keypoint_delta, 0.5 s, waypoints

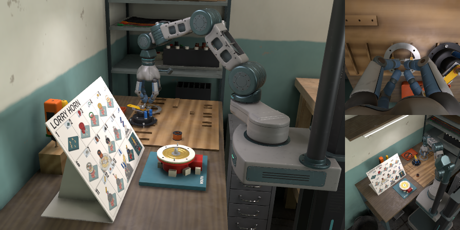R -99 512 1521, 0 100 0, -78 0 -62, 19, tips 0 -20 157, 18 0 156, 0 18 156, -18 0 156. Base. Camera 582, 1 36 93, 100 -2 0

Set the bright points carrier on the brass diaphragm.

R501531501504500503495500496t500498501i504500502m500504502r496500502 B500500500
